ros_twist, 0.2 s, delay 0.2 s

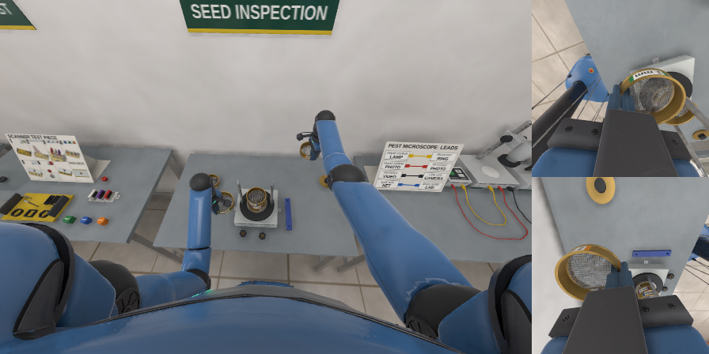R 724 -197 1082, 0 0 -100, -98 -21 0, 5. L 438 255 1005, 0 1 -100, 88 -47 -1, 5. Base. Camera 104 4 1750, 58 4 -81, 6 -100 0

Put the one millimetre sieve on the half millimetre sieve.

right_twist: {linear: {x: 0.000, y: 0.000, z: 0.000}, angular: {x: 0.00, y: 0.00, z: 0.00}}
right_gripper: {position: 0.000}
left_twist: {linear: {x: -0.008, y: -0.186, z: -0.034}, angular: {x: -0.01, y: 0.00, z: 0.22}}
left_gripper: {position: 0.000}
cmd_vel: {linear: {x: 0.000, y: 0.000}, angular: {z: 0.00}}
